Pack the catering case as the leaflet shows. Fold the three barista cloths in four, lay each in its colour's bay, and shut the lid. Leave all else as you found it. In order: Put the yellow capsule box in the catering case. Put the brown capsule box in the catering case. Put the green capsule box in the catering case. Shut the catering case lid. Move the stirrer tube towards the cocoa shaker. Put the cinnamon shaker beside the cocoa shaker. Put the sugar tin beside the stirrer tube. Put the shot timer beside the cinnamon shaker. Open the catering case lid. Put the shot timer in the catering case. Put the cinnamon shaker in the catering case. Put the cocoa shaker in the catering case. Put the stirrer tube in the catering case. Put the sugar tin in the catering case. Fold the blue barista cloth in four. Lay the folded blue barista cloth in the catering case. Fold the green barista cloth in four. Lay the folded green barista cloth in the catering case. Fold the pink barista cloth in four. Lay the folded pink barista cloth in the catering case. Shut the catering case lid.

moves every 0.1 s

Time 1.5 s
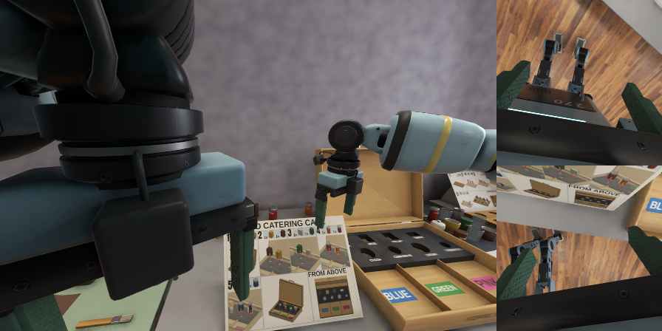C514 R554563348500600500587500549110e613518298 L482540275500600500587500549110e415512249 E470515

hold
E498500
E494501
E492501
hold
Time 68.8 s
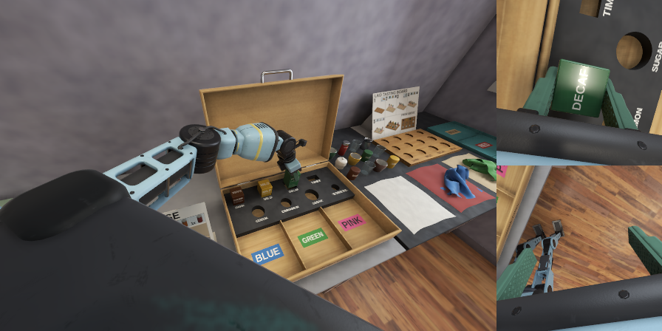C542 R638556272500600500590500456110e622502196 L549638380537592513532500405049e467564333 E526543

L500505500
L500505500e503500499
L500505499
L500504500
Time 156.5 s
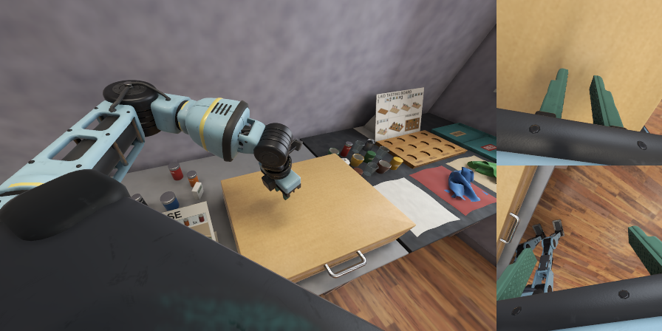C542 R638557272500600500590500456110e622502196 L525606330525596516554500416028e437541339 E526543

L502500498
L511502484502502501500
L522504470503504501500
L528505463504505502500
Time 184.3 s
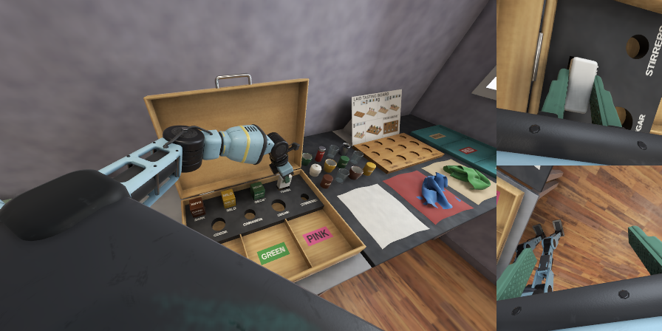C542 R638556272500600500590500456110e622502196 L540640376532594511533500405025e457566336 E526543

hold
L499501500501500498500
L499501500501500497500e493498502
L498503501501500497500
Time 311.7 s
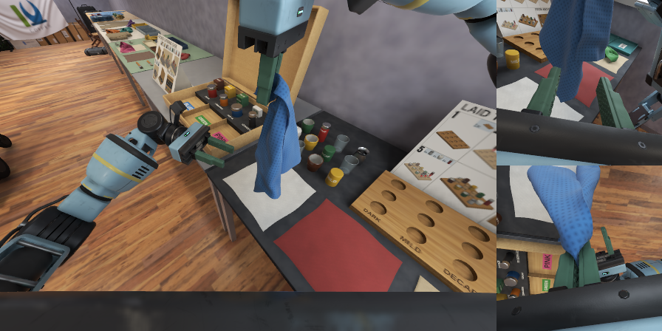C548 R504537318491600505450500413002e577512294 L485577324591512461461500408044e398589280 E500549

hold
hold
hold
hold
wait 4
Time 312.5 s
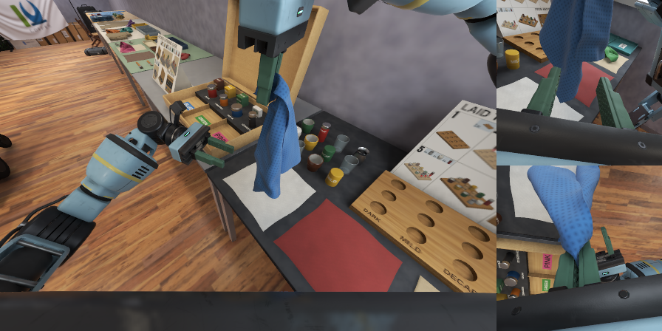C548 R504537318491599505450500413002e577512294 L485577324591512461461500408044e398589280 E500549

hold
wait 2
R500504502500505500500 L498505496500498501500
R501508505500510499500e501499499 L496511492501495503500
R502510506500511499500e502500499 L494513490501494504500
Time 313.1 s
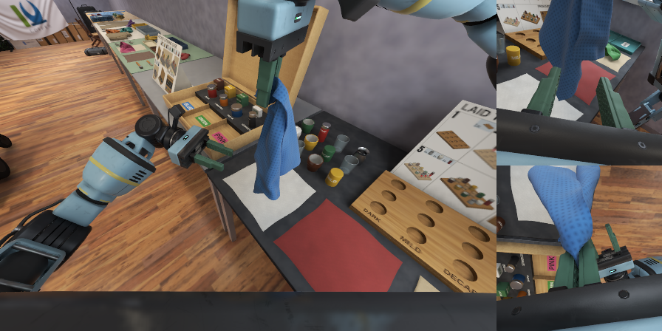C548 R504538319492600505446500416002e577512294 L485578322592513463463499407044e395591277 E500549

R502509505500511500500e502501500 L493513489501494503500e480503485
R502509505500512500500 L494513490501494503500
R502509506499512499500 L494513490500495503500
R502509506499511499500 L494512491500495504500
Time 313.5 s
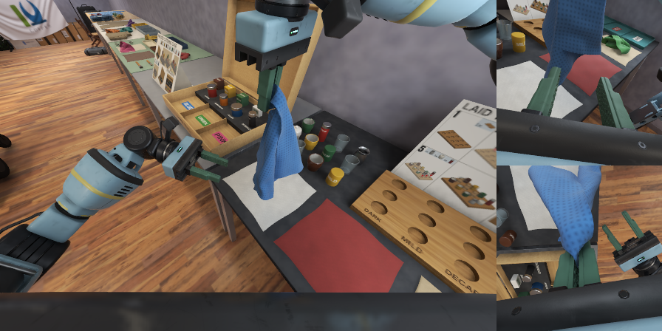C548 R505541321493600506432500427002e578513294 L482583317594519472472499404044e387591270 E500549

R501509506500511500500 L494512492501494504500
R501509505500512500500 L494512490501494503500
R502510505499512499500 L494513489501495503500
R502510505499512499500 L494513490501495504500
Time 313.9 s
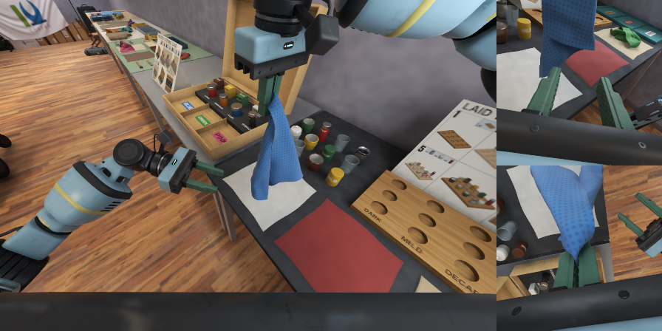C548 R506546324496600506419500442002e577514295 L479589313595525482481499402044e381592263 E500549

R501510505499512500500 L494513490500494504500
R502509506500512500500 L494513490500494503500
R502509506500511499500e499499500 L494513490501495503500
R501511505499511499500 L493513490501495504500
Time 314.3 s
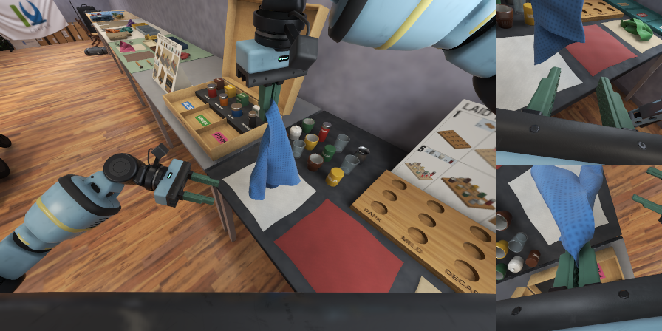C548 R507550326497600506409500457002e577515295 L476595308595530490490499401044e375591255 E500549

R501513502499511500500 L493513490501494504500
R501520497500509500500 L494513490501494504500
R501524493500506500500 L494512491501495503500
R501517495 L496507495500497502500
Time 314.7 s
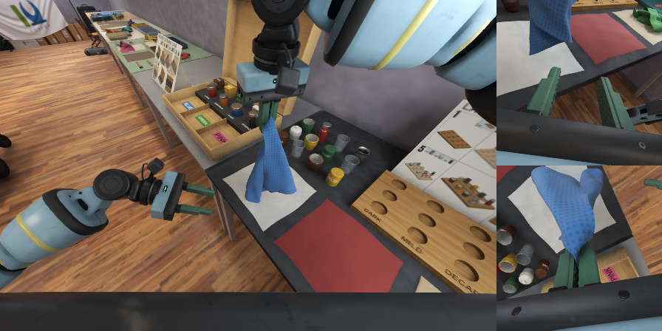C548 R507559325498600505405500470002e579519296 L474601304594535499499500400044e370589248 E500549

hold
hold
L500501500
hold
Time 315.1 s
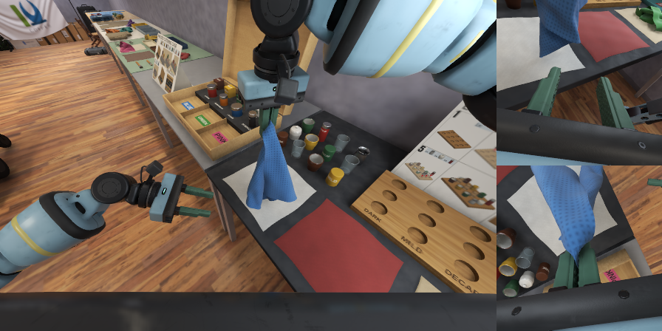C548 R507560325498600505405500470002e580519296 L473601304593536500500500400044e369589248 E500549

hold
hold
R499500500
hold
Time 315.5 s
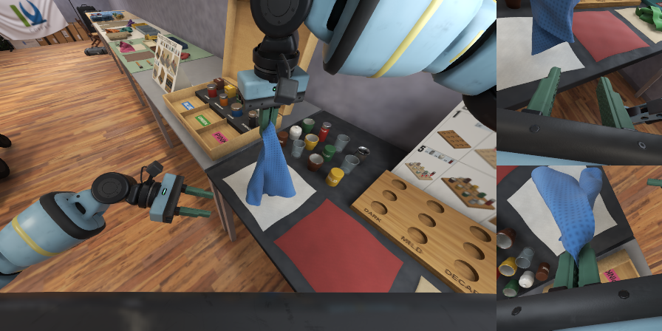C548 R507560325498600505405500470002e579519296 L473602304593536500500500400044e369589248 E500549

hold
hold
hold
R500500499
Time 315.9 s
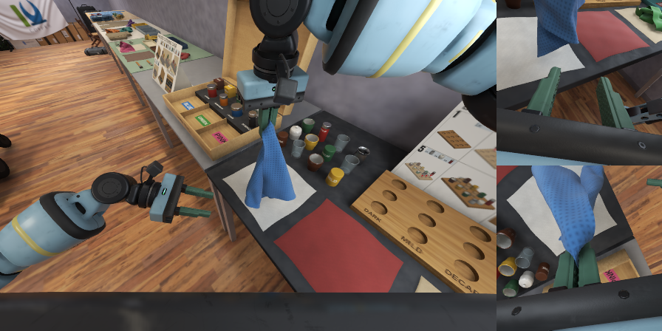C548 R507560325498600505405500470002e579519296 L473602304593536500500500400044e369589248 E500549

R501504496500501499500
R502509492
R502512490e506502499
R501511490
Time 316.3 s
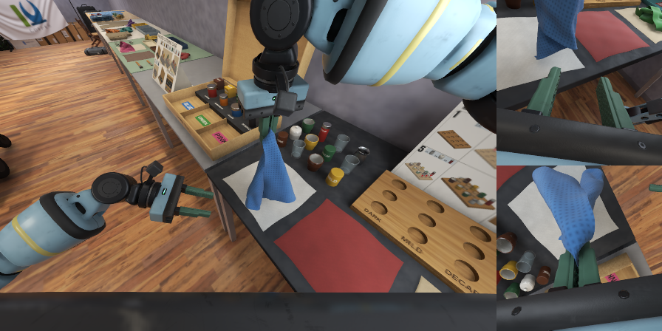C548 R508563322499600505404501471002e581520296 L473602304593536500500500400044e369589248 E500549

R500511490
R500511490
R501510489
R501509488
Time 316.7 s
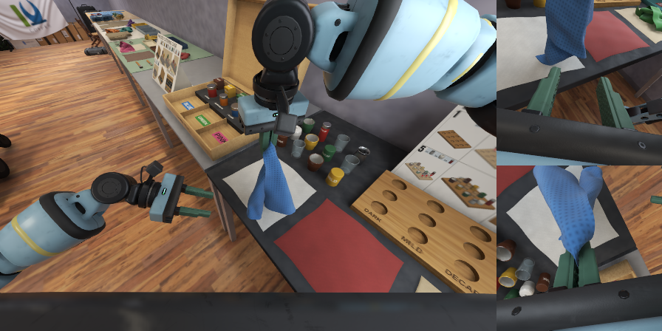C548 R508568317499600505404501471002e583522296 L473601304593536500500500400044e369589248 E500549

R500508488
R499507487
R500507487
R500507486
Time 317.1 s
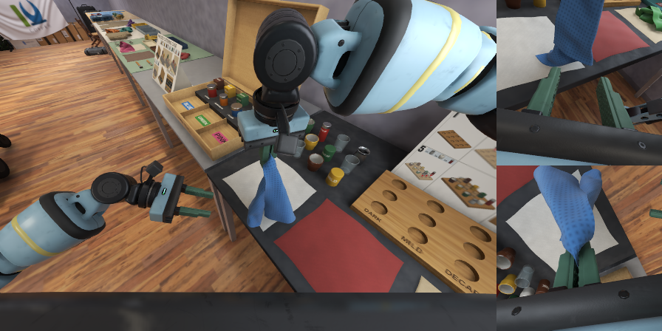C548 R508571312499600505404501471002e584523296 L473601304593536500500500400044e369589248 E500549

R500507486e502499499
R500507487
R500504492
R500502497
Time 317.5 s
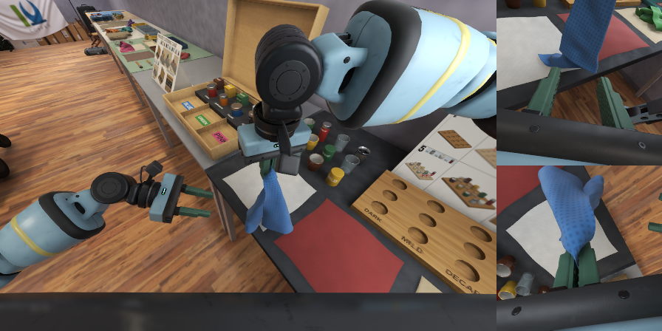C548 R508574306499600505404501471002e585523296 L473601304593536500500500400044e369588248 E500549

hold
hold
hold
hold
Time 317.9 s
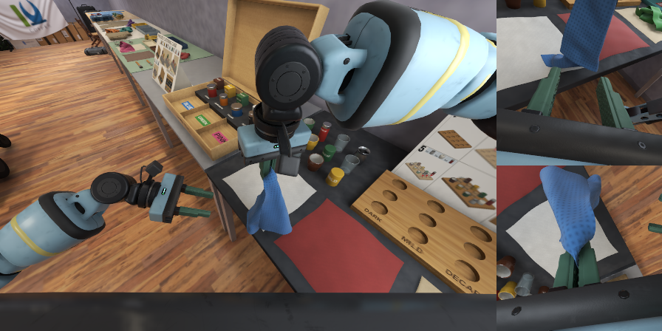C548 R508574306499600505404501471002e585523296 L473601304593536500500500400044e369588248 E500549

hold
hold
hold
hold
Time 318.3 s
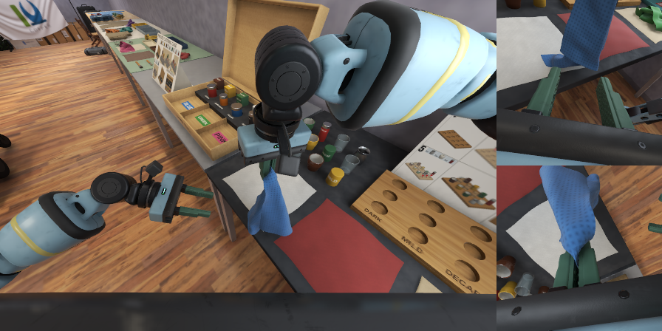C548 R508574306499600505404501471002e585523296 L473601304593536500500500400044e369588248 E500549

hold
hold
hold
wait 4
R500489507499503500500
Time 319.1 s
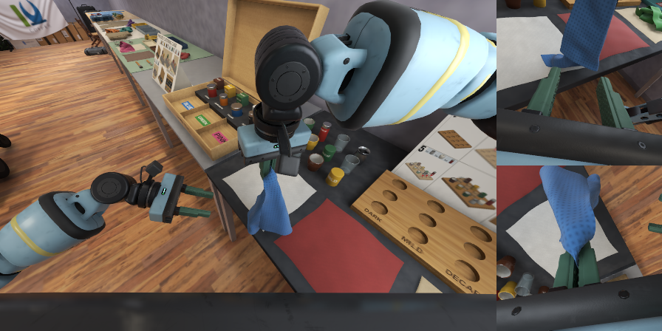C548 R508574306499600505404501471002e585523296 L473601304593536500500500400044e369589248 E500549

R500479515498505500500
R500474517498505500500
R500474515499504500500
R500473515499504500500e493487498
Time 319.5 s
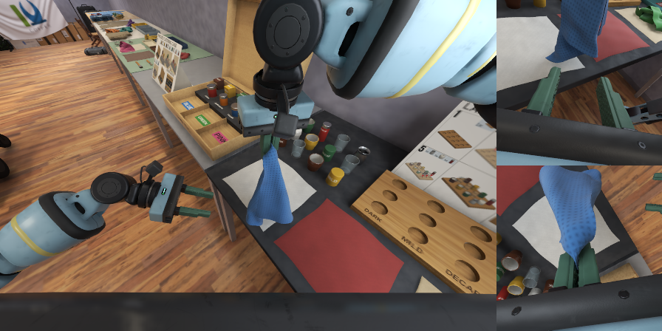C548 R508564313499600503403500478002e583520295 L473601304593536500500500400044e369588248 E500549

R500473516498505500500e491486498
R500474517498505499500e490487498
R501477516499504499500
R501486510
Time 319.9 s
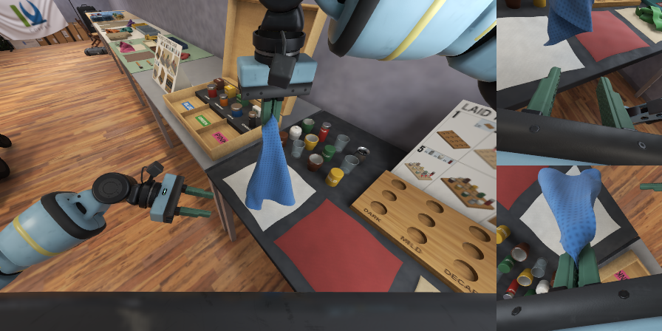C548 R508554320500600500401500484002e579515295 L473602304593536500500500400044e370589248 E500549

R500496503500501500500
hold
hold
hold
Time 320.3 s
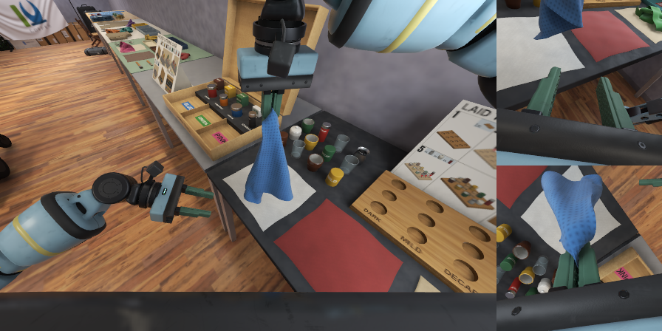C548 R508552321500600500401500485002e578515295 L473602304593536500500500400044e370589248 E500549

R500500500500508500500
R500500500500516500500
R500500500500524500500
R500500500500531500500e501492496
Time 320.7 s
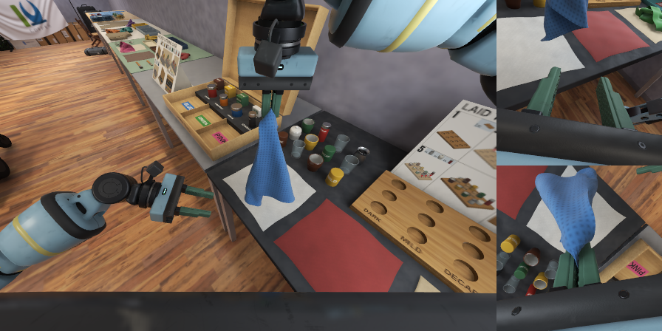C548 R508552321500600500400500507002e578514295 L473602304593536500500500400044e370589248 E500549

R500499500500534500500e500490496
R500499500500535500500e500492496
R500499500500535500500e500493497
R500501499500534500500e500494497
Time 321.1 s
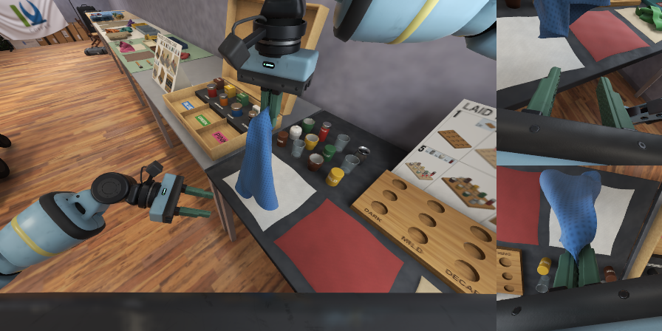C548 R508552321500600500417500556002e578510293 L473602304593536500500500400044e369589248 E500549

R499498500500534500500e500491496
R500501500500534500500e499493497
R500499500500535500500e499492496
R500501500500535500500e499494497
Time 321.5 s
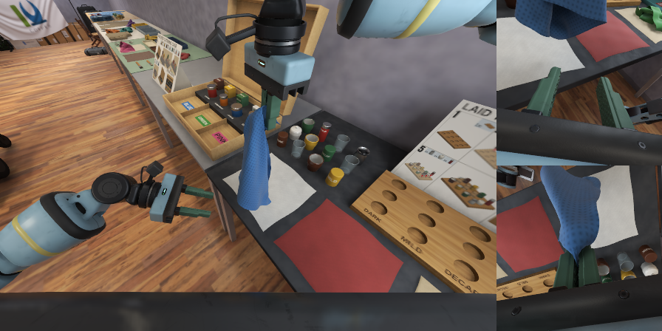C548 R508552321500600500457500590002e578506291 L473602304593536500500500400044e369589248 E500549

R500499500500534500500e499492496
R500500500500534500500e498492496
R500500500500534500500e498493496
R499499500500535500500e498492496
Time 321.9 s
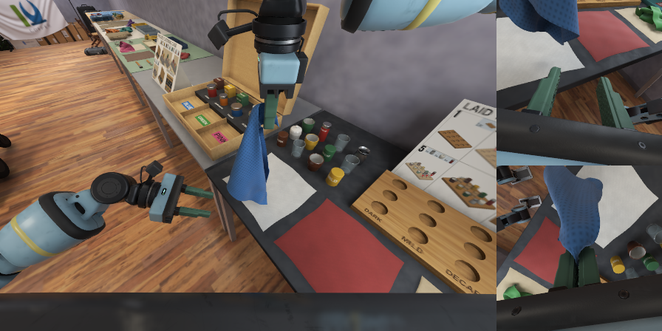C548 R508551321500600500507500600002e578503289 L473601303593536500500500400044e369588248 E500549

R500500500500535500500e498491496
R500500500500534500500e498492496
R500501500500534500500e498492496
R500500500500535500500e497492495
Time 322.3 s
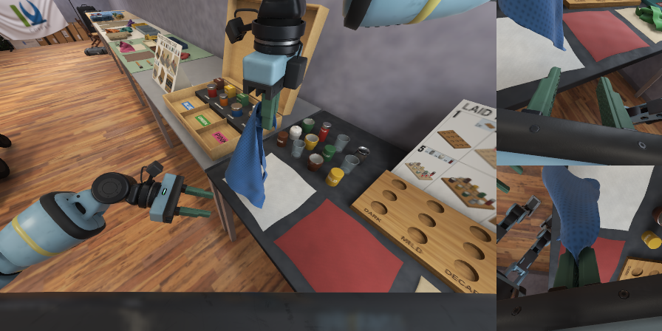C548 R508552321500600500557500582002e577500287 L473602304593536500500500400044e369589248 E500549

R500499500500534500500e497491495
R500500500500534500500e497492495
R499499500500535500500
R500501500500535500500e500501500
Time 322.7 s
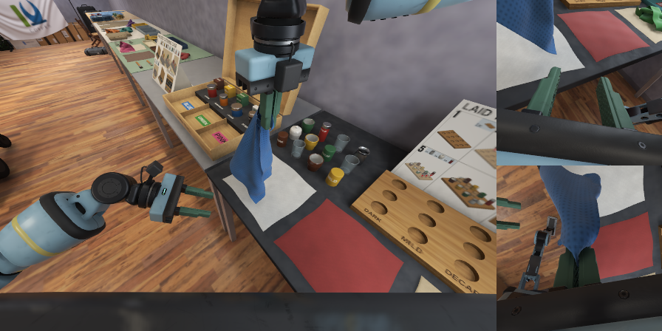C548 R508551321500600500587500549002e575496285 L473602304593536500500500400044e369589248 E500549

R500499500500534500500e501500500
R501500500500534500500e500498499
R500500500500534500500e501501500
R500501500500534500500e500501500
